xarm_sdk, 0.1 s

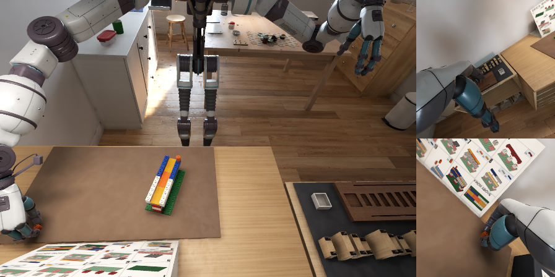R 882 -556 34, 0 0 -100, 97 25 0, 5, tips 21 41 153, 24 77 155, 9 54 93. L 454 544 412, 0 0 -100, -100 0 0, 119, tips 21 13 152, 30 -130 154, 6 -130 154. Base. Camera 1140 -51 748, -66 9 -74, 6 100 6
right.set_servo_cartesian([882.3, -556.5, 34.3, 179.8, 0.0, 104.2])
right.set_gripper_position(33)
right.move_thumb(21.2, 40.6, 153.1)
right.move_index(23.5, 76.7, 154.7)
right.move_middle(8.7, 54.4, 93.3)
left.set_servo_cartesian([454.5, 544.3, 412.3, -180.0, -0.1, -90.1])
left.set_gripper_position(850)
left.move_thumb(21.4, 13.5, 151.9)
left.move_index(29.9, -129.6, 153.6)
left.move_middle(5.7, -130.1, 154.5)
base.move(0.0, 0.0, 0.0)

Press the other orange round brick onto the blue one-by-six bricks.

right.set_servo_cartesian([882.3, -557.3, 34.1, 179.9, 0.0, 104.2])
right.set_gripper_position(8)
right.move_thumb(20.8, 42.7, 153.1)
right.move_index(23.3, 74.4, 154.6)
right.move_middle(8.7, 54.3, 93.3)
base.move(0.1, 0.0, 0.0)
